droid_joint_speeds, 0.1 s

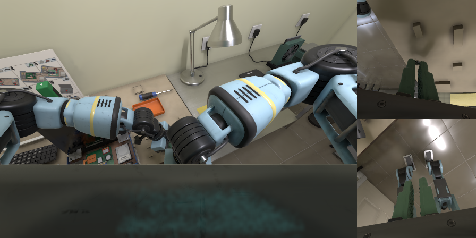R joints 100 13 -103 132 -100 81 -61, 227 -22 972, 0 0 -100, 0 -100 0, 11. L joints 87 30 -110 106 -103 42 -15, 363 23 850, -4 -45 -89, 100 -7 -1, 7. Torso joints 502. Base. Head 0 54. Camera 106 0 1417, 58 0 -81, 0 -100 0

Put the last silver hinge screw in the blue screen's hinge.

[0.00, 0.00, 0.00, 0.00, 0.00, 0.00, 0.00, 0.90, 0.21, -0.40, -0.08, -0.10, -0.04, 0.62, 0.40, 1.00, -0.001, 0.000, 0.000, 0.00, 0.00, 0.00]
